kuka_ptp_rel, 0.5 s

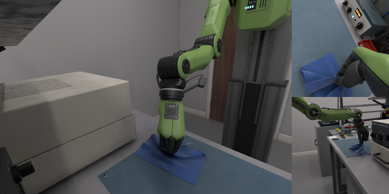R joints 42 -12 45 -66 -33, 640 -24 909, -14 -20 -97, 78 58 -24, 0, tips 13 39 125, 17 51 126, 6 45 65, -10 42 57. Torso joints 845. Camera 915 188 1182, -63 -71 -32, -73 68 -7

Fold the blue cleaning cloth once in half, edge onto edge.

PTP_REL {A1 7.56, A2 0.98, A3 -16.10, A4 5.62, A5 17.24}
GRIP(0.4)
